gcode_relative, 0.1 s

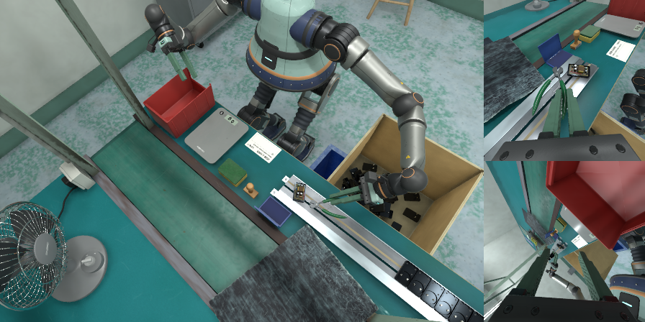R 436 -120 225, 23 79 -57, -76 -22 -61, 58. L 429 516 87, 51 -56 -65, -73 -68 1, 9. Camera 789 553 964, -27 -36 -89, -68 73 -9

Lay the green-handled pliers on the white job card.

T2 G91 G1 X-4.3 Y-23.3 Z2.0 A0.0 B0.0 C-2.2 S0.2
